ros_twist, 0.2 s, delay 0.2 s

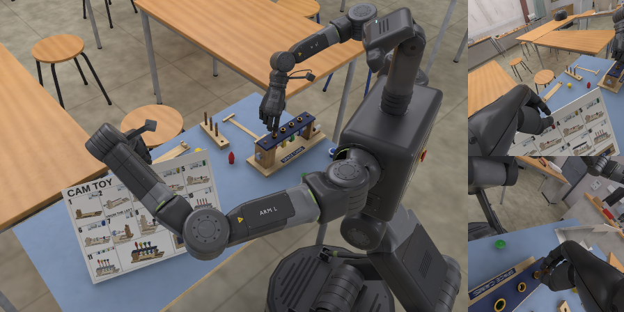R 378 -125 907, 0 -2 -100, -24 97 -2, 5, tips 14 37 125, 21 57 126, 3 56 125, -10 40 66, -22 40 60. L 538 327 1053, -22 -26 -94, -76 65 0, 0, tips 15 -38 125, 16 -55 126, 6 -43 74, -10 -40 66, -21 -39 59. Base. Camera -96 866 1878, 38 -59 -72, -84 -54 0

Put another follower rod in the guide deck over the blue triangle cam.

right_twist: {linear: {x: 0.046, y: 0.017, z: 0.113}, angular: {x: 0.00, y: 0.01, z: -0.17}}
right_gripper: {position: 0.020}
right_thumb: {thumb_x: 0.002, thumb_y: -0.038, thumb_z: 0.006}
right_index: {index_x: 0.007, index_y: 0.032, index_z: 0.005}
right_middle: {middle_x: 0.000, middle_y: 0.038, middle_z: 0.006}
right_ring: {ring_x: 0.000, ring_y: 0.000, ring_z: 0.000}
right_little: {little_x: 0.000, little_y: 0.000, little_z: 0.000}
left_twist: {linear: {x: 0.000, y: 0.000, z: 0.000}, angular: {x: 0.00, y: 0.00, z: 0.00}}
left_gripper: {position: 0.000}
left_thumb: {thumb_x: 0.000, thumb_y: 0.000, thumb_z: 0.000}
left_index: {index_x: 0.000, index_y: 0.000, index_z: 0.000}
left_middle: {middle_x: 0.000, middle_y: 0.000, middle_z: 0.000}
left_ring: {ring_x: 0.000, ring_y: 0.000, ring_z: 0.000}
left_little: {little_x: 0.000, little_y: 0.000, little_z: 0.000}
cmd_vel: {linear: {x: 0.000, y: 0.000}, angular: {z: 0.00}}
